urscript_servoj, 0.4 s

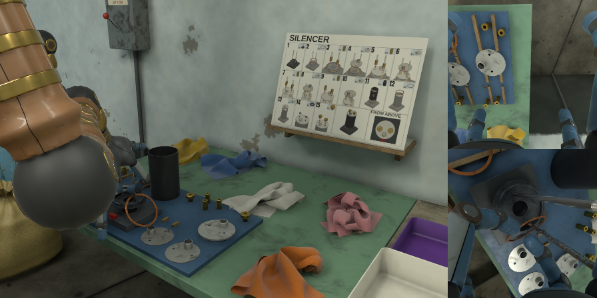R joints 79 24 -132 112 0 -75 123, 501 -16 102, 43 12 -90, 42 -90 8, 15, tips 0 -17 163, 146 0 158, 0 17 163, -146 0 157. L joints -16 1 28 112 0 -112 -58, 517 331 169, 0 0 -100, -70 72 0, 195, tips 0 110 179, 110 0 179, 0 -110 179, -110 0 179. Torso joints 622. Base. Camera -64 -776 540, 74 58 -33, 61 -79 0
servoj([1.3709, 0.4247, -2.2975, 1.9523, -0.0021, -1.3147, 2.1443]) # right
rq_move(235) # right
set_thumb([0.000, -0.017, 0.163]) # right
set_index([0.146, 0.000, 0.158]) # right
set_middle([0.000, 0.017, 0.163]) # right
set_ring([-0.146, 0.000, 0.157]) # right
servoj([-0.2774, 0.0097, 0.4856, 1.9559, -0.0017, -1.9608, -1.0082]) # left
rq_move(0) # left
set_thumb([0.000, 0.110, 0.179]) # left
set_index([0.110, 0.000, 0.179]) # left
set_middle([0.000, -0.110, 0.179]) # left
set_ring([-0.110, 0.000, 0.179]) # left
set_torso([0.622])
set_base([0.000, 0.000, 0.0000])

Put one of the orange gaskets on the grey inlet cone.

servoj([1.3769, 0.3993, -2.2971, 1.9320, -0.0277, -1.3318, 2.1787]) # right
set_thumb([0.000, -0.018, 0.163]) # right
set_index([0.145, 0.000, 0.158]) # right
set_base([0.000, 0.000, -0.0001])
